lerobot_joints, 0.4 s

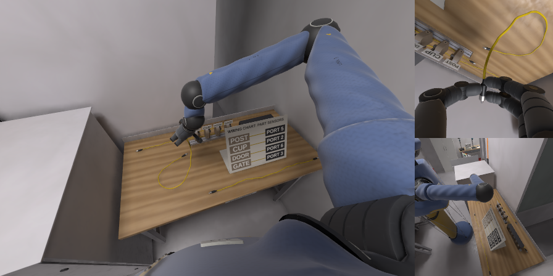R joints 99 32 -108 131 -67 -36 62, 676 -36 274, 52 18 -83, -51 85 -14, 5, tips 0 -15 158, 15 11 160, -15 13 159. Torso joints 884. Base. Head -15 48. Camera 134 -26 848, 64 -17 -75, -26 -97 0
{"j1.pos": 98.9, "j2.pos": 31.8, "j3.pos": -108.5, "j4.pos": 131.1, "j5.pos": -67.4, "j6.pos": -36.3, "j7.pos": 61.7, "grip.pos": 3, "thumb_x.pos": 0.0, "thumb_y.pos": -15.2, "thumb_z.pos": 158.3, "index_x.pos": 15.2, "index_y.pos": 10.7, "index_z.pos": 159.8, "middle_x.pos": -15.2, "middle_y.pos": 13.2, "middle_z.pos": 159.5, "t1.pos": 884.2, "forward.pos": 0.0, "left.pos": 0.0, "turn_left.pos": 0.0, "pan.pos": -15.0, "tilt.pos": 48.1}

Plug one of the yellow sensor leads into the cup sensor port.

{"j1.pos": 96.7, "j2.pos": 39.5, "j3.pos": -109.8, "j4.pos": 124.3, "j5.pos": -66.0, "j6.pos": -26.3, "j7.pos": 61.2, "grip.pos": 0, "thumb_x.pos": 0.0, "thumb_y.pos": -6.8, "thumb_z.pos": 153.6, "index_x.pos": 15.2, "index_y.pos": 3.7, "index_z.pos": 156.2, "middle_x.pos": -15.2, "middle_y.pos": 6.0, "middle_z.pos": 156.0, "t1.pos": 885.8, "forward.pos": -0.1, "left.pos": 0.0, "turn_left.pos": 0.0, "pan.pos": -15.0, "tilt.pos": 48.1}
